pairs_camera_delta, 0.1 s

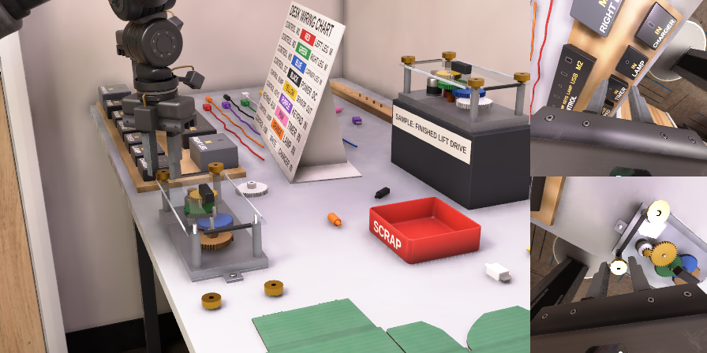R -165 -12 1150, 4 94 35, 90 12 -43, 32. L -229 -177 1417, 4 94 34, -81 23 -55, 35. Base. Camera 1272, -3 -94 -35

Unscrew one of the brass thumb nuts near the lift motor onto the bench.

R: position x=-1 y=+0 z=-1 grip=-4 | L: position x=+0 y=+0 z=+0 | base forward=+0 left=+0 turn_left=+0.0
